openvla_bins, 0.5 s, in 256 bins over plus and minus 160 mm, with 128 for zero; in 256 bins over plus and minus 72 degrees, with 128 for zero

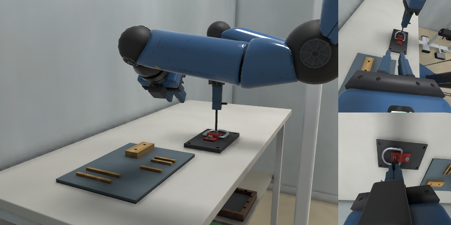R 153 -22 1017, 0 98 21, -22 21 -95, 5. L 17 -43 812, 35 39 85, 90 9 -42, 24. Camera 1159, 0 -98 -22

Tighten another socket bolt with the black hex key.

128 126 127 128 108 124 0 128 128 128 128 128 128 65
